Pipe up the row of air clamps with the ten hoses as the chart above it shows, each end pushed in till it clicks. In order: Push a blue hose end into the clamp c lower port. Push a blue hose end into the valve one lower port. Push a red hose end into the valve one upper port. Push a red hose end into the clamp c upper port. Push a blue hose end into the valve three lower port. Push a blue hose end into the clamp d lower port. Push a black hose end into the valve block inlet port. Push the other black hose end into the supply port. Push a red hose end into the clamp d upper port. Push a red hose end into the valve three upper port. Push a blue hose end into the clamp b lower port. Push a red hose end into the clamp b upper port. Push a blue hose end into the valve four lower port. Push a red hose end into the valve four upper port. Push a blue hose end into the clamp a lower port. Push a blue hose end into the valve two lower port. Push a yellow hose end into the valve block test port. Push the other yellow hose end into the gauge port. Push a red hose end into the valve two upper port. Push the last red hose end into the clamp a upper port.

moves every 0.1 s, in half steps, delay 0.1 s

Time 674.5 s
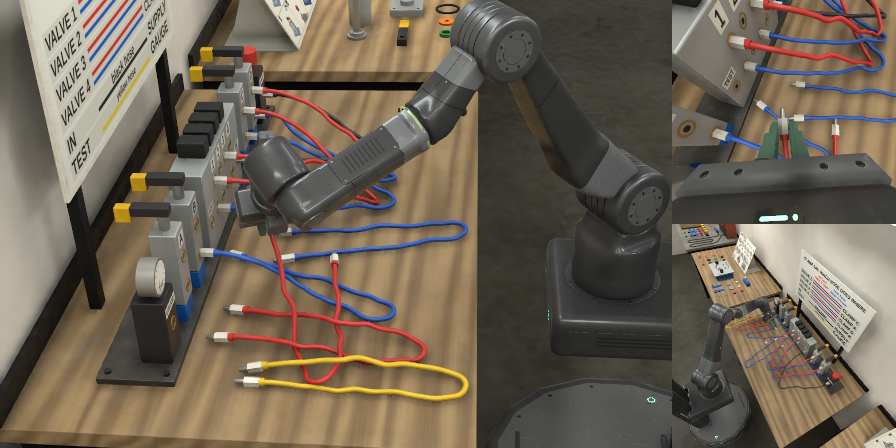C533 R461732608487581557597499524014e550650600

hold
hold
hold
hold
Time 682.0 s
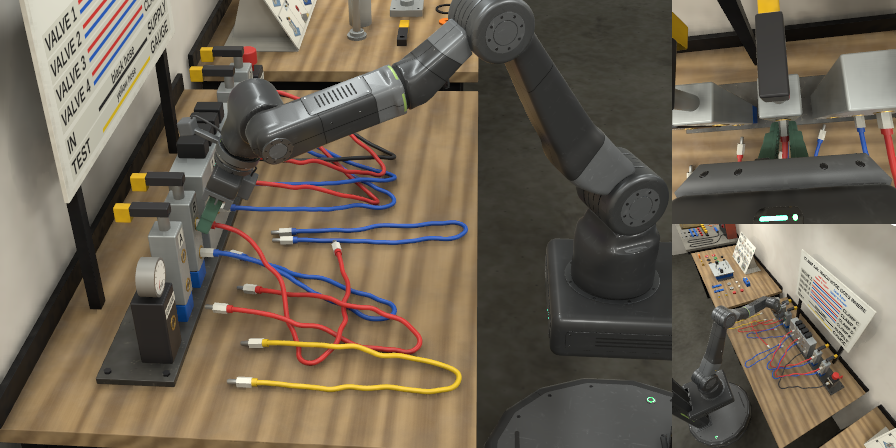C533 R435725602456589505512500599013e550647610

hold
hold
R502498500
R506488499
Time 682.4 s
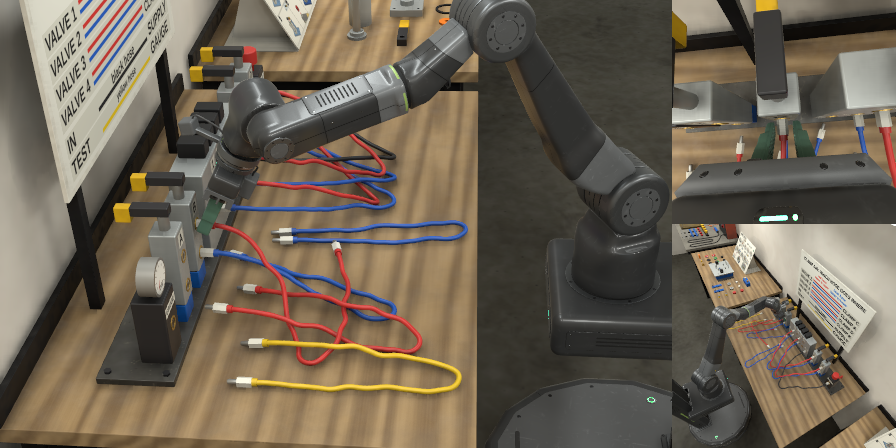C533 R436725602456590505512500599025e550647610

R514476498
R526460498
R540454495500502500500
R560466480500506502500
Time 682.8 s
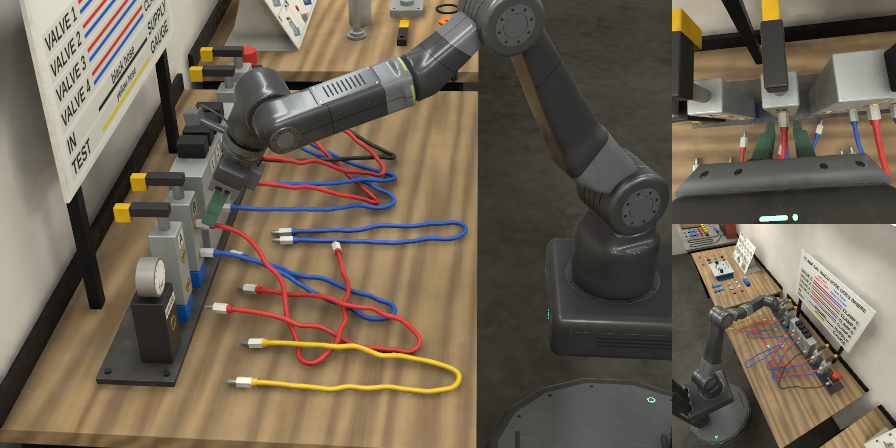C533 R441718601456590505513500599025e556643611

R578488461500508502500
R590498451500510502500
R594500451500512500500
R596498451500512500500
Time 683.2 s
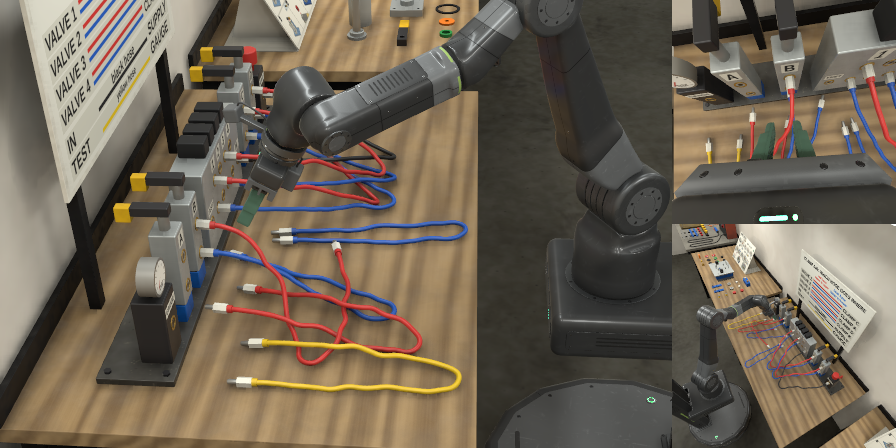C533 R459717592455589509520500598025e570636610

R594498451500512502500
R596498451500512502500
R596498451500512500500
R597500453500512500500
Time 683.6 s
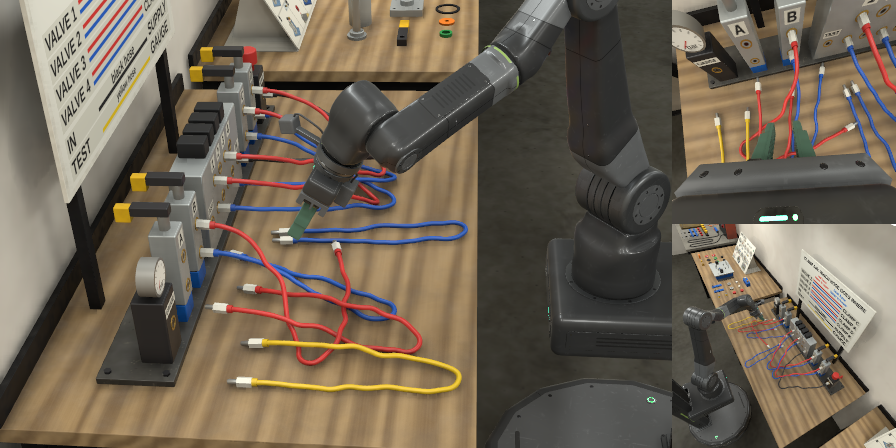C533 R479717581455588513529500596025e583632610

R597506453500512502500
R593518453500512502500
R585532456500510500500
R572550462500510500500
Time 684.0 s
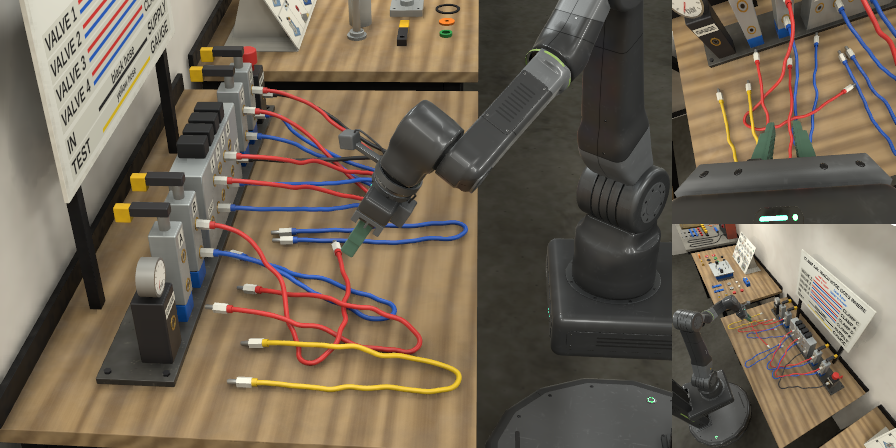C533 R499721571455587518537500593025e592630610

R560564468500508500500
R545564476500506500500
R532556484500504498500
R521538489500502498500
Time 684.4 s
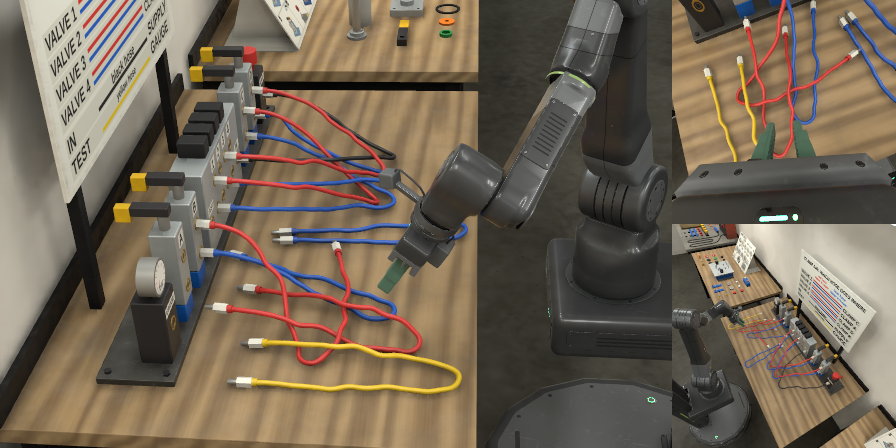C533 R509734565455587520542500591025e591631604

R513520494
R508508497
hold
hold
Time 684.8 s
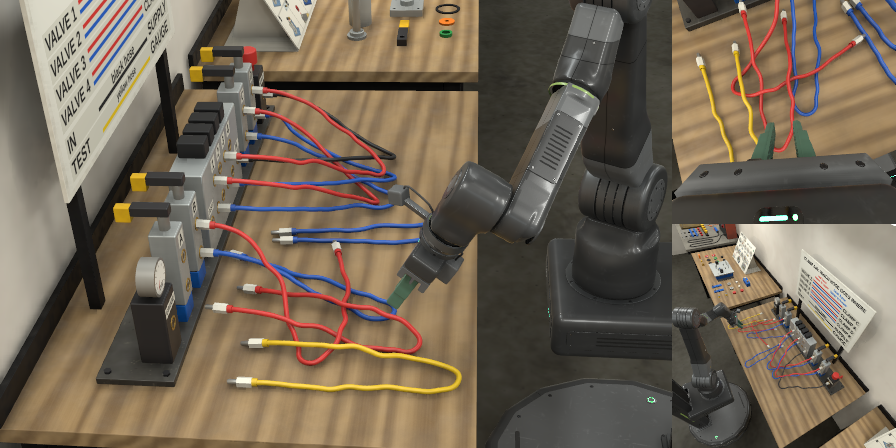C533 R511737564456587521542500591025e591632603

hold
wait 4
R497508494500498500493
R494516487500494500500
R491526477500488500500
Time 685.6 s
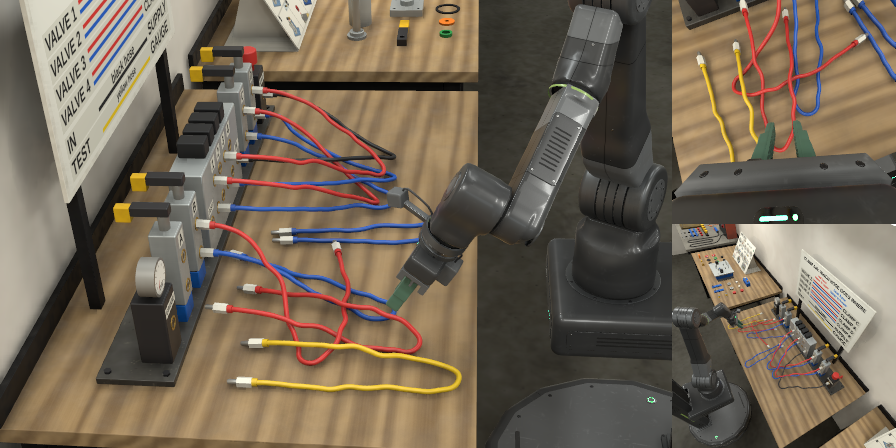C533 R510738563456587520541500591025e590632602

R490534471500484500500
R490542469500484500500
R493544475498488500500
R496540486498492500500
